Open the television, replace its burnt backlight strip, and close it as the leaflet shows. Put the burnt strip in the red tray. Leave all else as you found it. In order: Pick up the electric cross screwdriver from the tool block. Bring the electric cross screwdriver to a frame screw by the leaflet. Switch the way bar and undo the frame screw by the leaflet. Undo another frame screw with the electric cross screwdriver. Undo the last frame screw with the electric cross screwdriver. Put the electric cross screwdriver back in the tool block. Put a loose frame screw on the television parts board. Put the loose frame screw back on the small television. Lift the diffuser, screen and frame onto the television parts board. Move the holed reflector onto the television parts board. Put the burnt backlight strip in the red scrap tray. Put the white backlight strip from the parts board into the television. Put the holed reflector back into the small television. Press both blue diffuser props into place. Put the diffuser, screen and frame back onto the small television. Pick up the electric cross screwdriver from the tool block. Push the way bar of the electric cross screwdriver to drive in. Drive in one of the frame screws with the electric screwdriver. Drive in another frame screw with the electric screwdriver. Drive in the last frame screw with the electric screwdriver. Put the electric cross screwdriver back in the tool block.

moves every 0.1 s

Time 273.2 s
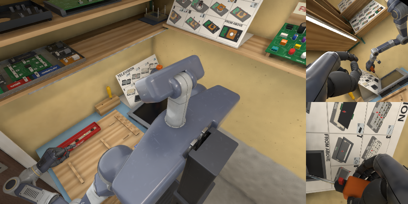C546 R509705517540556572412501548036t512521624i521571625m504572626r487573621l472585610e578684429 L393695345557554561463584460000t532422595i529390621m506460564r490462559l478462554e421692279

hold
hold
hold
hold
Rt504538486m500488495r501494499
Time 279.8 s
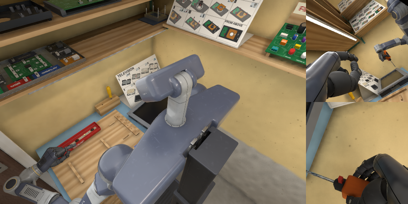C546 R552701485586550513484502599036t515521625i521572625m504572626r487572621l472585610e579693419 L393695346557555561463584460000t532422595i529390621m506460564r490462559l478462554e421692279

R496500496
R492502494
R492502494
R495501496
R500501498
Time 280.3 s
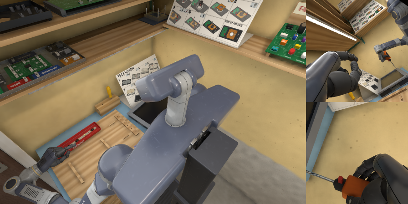C546 R549702483586550513484502599036t515521625i521572625m504572626r487572621l472585610e577694419 L393695346557555561463584460000t532422595i529390621m506460564r490462559l478462554e421692279

R504501501
R505501502
R504501501t501538486r500496500
hold
hold
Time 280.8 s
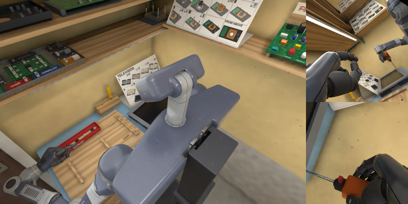C546 R550703484586550513484502599036t515521625i521572625m504572626r487572621l472585610e578695418 L393695346557555561463584460000t532422595i529390621m506460564r490462559l478462554e421692279

R501499499
Rr501494499
hold
hold
R502499500
hold
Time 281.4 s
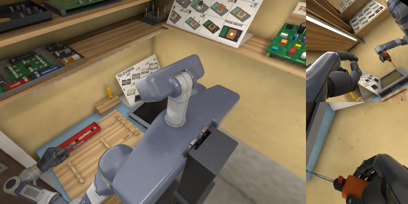C546 R551703484586550513484502599036t515521625i521572625m504572626r487572622l472585610e578695418 L393695346557555561463584460000t532422595i529390621m506460564r490462559l478462554e421692279

R502500499
hold
R501500499
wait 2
R501502499
R501505499
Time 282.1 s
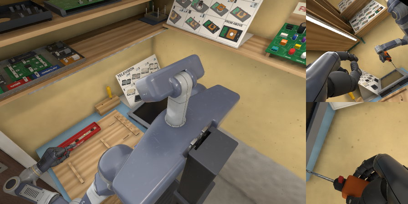C546 R551704484586550513484501599036t514521625i521571625m504572626r487572622l472585610e579695417 L393695346557555561463584460000t532422595i529390621m506460564r490462559l478462554e421692279

R501507499
hold
hold
R502506500
hold
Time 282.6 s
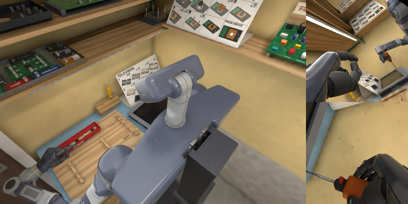C546 R551704484586549514484500599036t513521624i520571625m503572626r487572622l472585610e578695417 L392695345557554561463584460000t532422595i529390621m506460564r490462559l478462554e421692279

Rt504538486m501487495
R502506499
hold
hold
R502506500
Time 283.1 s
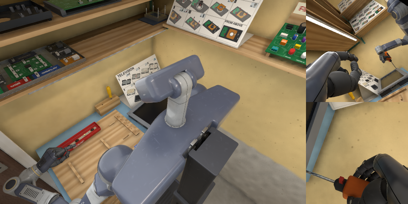C546 R551704484586549514484500599036t513521624i520571625m503572625r487572622l472585610e578695417 L393695345557554561463584460000t532422595i529390621m506460564r490462559l478462554e421692279

hold
Rt505538486r500494499
hold
hold
hold
